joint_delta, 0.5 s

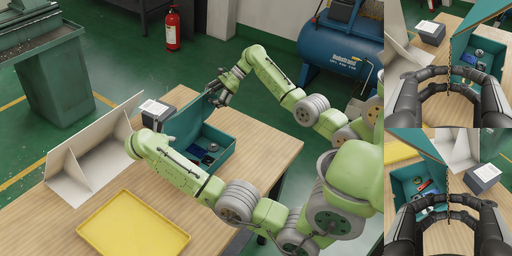R joints 16 20 60 30 85 -116 59, 677 -176 176, 34 65 -68, 90 -44 3, 0, tips 19 -6 130, 18 8 129, -18 7 131, -18 -7 131. L joints 9 14 68 28 79 -109 61, 678 114 178, 35 -65 -68, -89 -46 -2, 0, tips 19 8 130, 18 -6 129, -18 -7 129, -18 8 130. Torso joints 664. Base. Camera 67 713 1018, 46 -58 -67, -78 -62 0

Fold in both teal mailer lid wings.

R487292626597447647711500t500508494i500489493m500484489r500515489 L477297619591431658712500t500492495i500512493m500514491r500485489 B500500500
